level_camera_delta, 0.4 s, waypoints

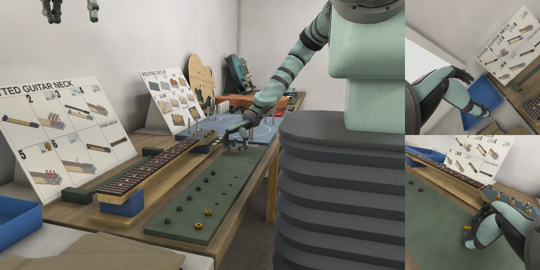R 103 316 1068, -7 86 -50, -99 0 14, 13, tips 14 21 91, 14 57 91, 5 37 62. L -227 -61 632, 0 100 0, 94 0 -34, 70, tips 12 2 105, 18 -80 105, 3 -81 105. Base. Camera 329, 0 24 97, 100 0 0

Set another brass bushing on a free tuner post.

R501511499501496500499t500501500i500500500m501500500 L500500500t500500500i500500500m500500500 B500500500
